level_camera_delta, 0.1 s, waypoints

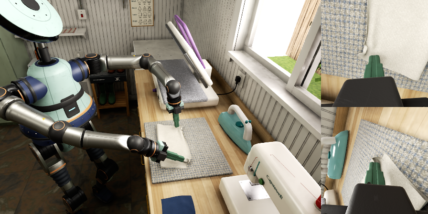R 96 718 619, 83 54 15, -47 82 -34, 0. L 92 724 855, 13 99 -2, -93 11 -36, 0. Camera 1662, 1 58 81, 100 -1 0

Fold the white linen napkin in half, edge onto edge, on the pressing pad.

R500509500500500500501 L500507500500499500500
